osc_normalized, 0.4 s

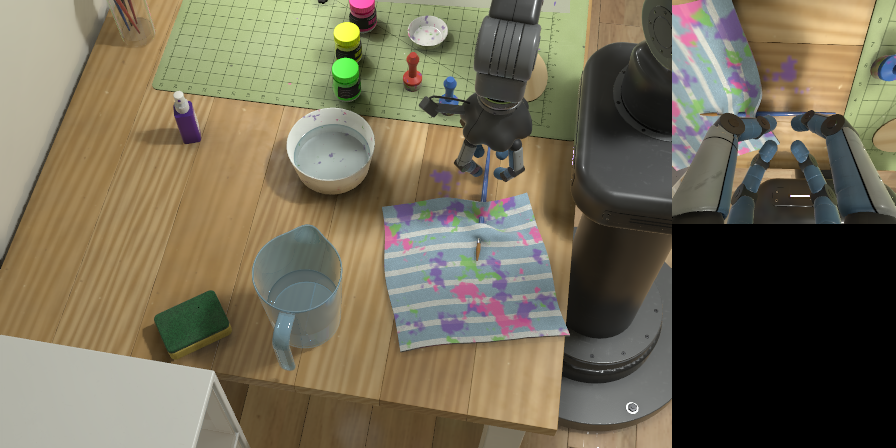R 268 130 70, 0 0 -100, -69 -73 0, 30, tips 0 -23 146, 23 0 146, 0 23 146, -23 0 146. Camera 278 918 1226, 15 -48 -86, -98 -19 -6

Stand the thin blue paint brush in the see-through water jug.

[0.001, 0.037, -0.212, 0.000, 0.000, 0.000, 0.77, 0.000, 0.009, -0.003, -0.013, 0.000, -0.005, 0.000, -0.016, -0.006, 0.016, 0.000, -0.005]
